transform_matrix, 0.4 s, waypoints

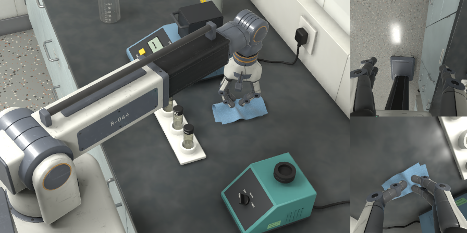R 254 -716 62, 3 2 -100, 53 85 3, 7, tips 0 -11 143, 12 13 145, -12 13 145. L 593 -98 260, 0 0 -100, 0 -100 0, 126, tips 0 75 145, 12 -74 147, -12 -74 147. Camera -707 -154 1134, 65 -26 -72, -36 -93 1
right matrix: -0.848 0.529 0.027 0.254 0.529 0.848 0.024 -0.716 -0.011 0.034 -0.999 0.062; gripper: 0.007; thumb: 0.000 -0.011 0.143; index: 0.012 0.013 0.145; middle: -0.012 0.013 0.145
left matrix: 1.000 0.000 -0.001 0.593 0.000 -1.000 0.001 -0.098 -0.001 -0.001 -1.000 0.260; gripper: 0.126; thumb: 0.000 0.075 0.145; index: 0.012 -0.074 0.147; middle: -0.012 -0.074 0.147

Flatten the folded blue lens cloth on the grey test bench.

right matrix: -0.649 0.759 0.040 0.262 0.760 0.649 0.022 -0.701 -0.009 0.045 -0.999 0.061; gripper: 0.012; thumb: 0.000 -0.015 0.146; index: 0.012 0.015 0.147; middle: -0.012 0.015 0.147
left matrix: 1.000 0.000 0.000 0.593 0.000 -1.000 0.001 -0.098 0.000 -0.001 -1.000 0.260
